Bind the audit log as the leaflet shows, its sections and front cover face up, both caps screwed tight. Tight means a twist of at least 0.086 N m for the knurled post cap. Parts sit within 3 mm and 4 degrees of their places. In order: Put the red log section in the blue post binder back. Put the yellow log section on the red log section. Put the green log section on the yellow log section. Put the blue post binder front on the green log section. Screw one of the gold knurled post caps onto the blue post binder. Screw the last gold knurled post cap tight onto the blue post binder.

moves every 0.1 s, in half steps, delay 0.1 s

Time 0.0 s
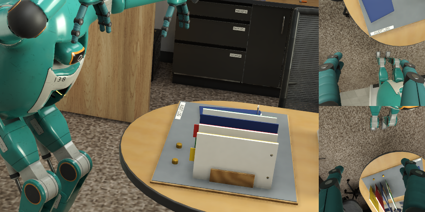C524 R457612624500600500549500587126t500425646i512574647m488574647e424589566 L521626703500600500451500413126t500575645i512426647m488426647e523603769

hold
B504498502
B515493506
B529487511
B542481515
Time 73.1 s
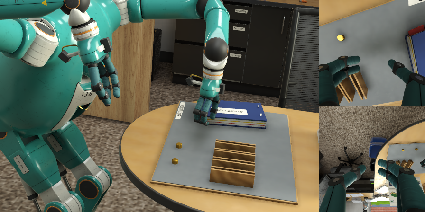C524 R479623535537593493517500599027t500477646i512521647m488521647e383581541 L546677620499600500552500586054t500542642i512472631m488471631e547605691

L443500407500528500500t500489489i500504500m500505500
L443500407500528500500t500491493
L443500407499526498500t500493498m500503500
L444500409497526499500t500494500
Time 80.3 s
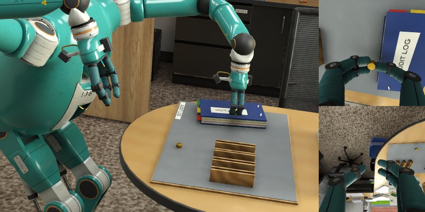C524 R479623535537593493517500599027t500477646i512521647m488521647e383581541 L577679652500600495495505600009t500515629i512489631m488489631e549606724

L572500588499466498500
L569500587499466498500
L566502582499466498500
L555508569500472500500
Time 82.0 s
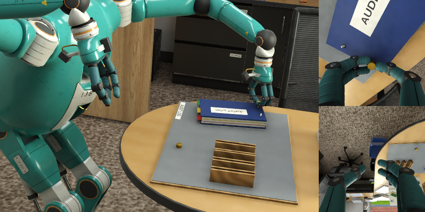C524 R479623535537593493517500599027t500477646i512521647m488521647e383581541 L600685679503600494458507590009t500515629i512489631m488489631e547610734

L500500500
hold
hold
hold
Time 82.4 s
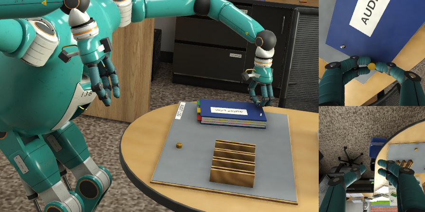C524 R479623535537593493517500599027t500477646i512521647m488521647e383581541 L600685679503600494458507590009t500515629i512490630m488489630e547610734

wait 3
L497500499
L497502499
L497502499
L497504499
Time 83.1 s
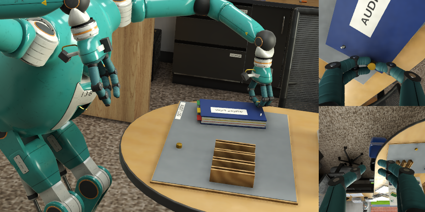C524 R479623535537593493517500599027t500477646i512521647m488521647e383581541 L599685679503600494458507590009t500515629i512490630m488489630e547610735

hold
L499504498
L501504497
L502502499
L503502501
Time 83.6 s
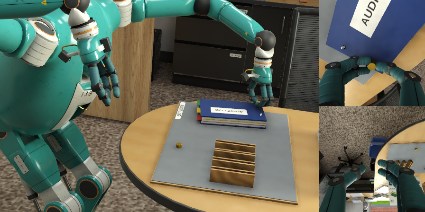C524 R479623535537593493517500599027t500477646i512521647m488521647e383581541 L599685679503600494458507590009t500515629i512490630m488490630e547610734

hold
L501502502
hold
L499502504
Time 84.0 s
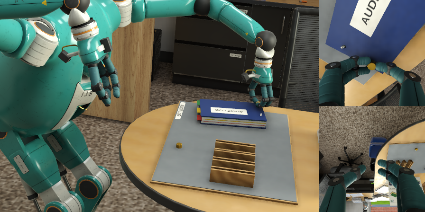C524 R479623535537593493517500599027t500477646i512521647m488521647e383581541 L600685679503600494458507590009t500515629i512489630m488489630e547610734

hold
L497502503
L497504503
L496504501
hold
L498504501
hold
